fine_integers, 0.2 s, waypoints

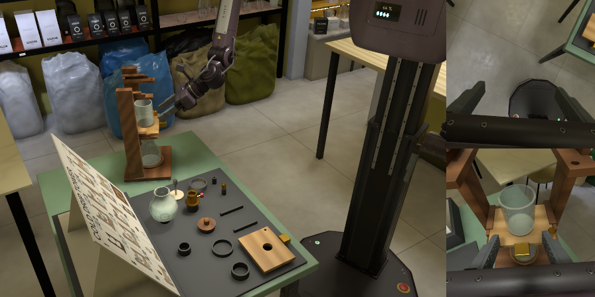R 346 -631 210, 58 -58 -57, -71 -70 0, 66. L 254 198 255, 34 -1 -94, 0 -100 1, 110. Base. Camera 1144 289 866, -64 -53 -56, -63 77 0
34612,-63123,20962,23184,-9663,12072,6586,25439,19827,25508,30873,-38,5436,11000,0,0,0

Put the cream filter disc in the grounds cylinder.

34405,-62951,21021,23171,-9669,12089,6586,25435,19811,25520,30863,-37,5447,11000,-8,7,-1
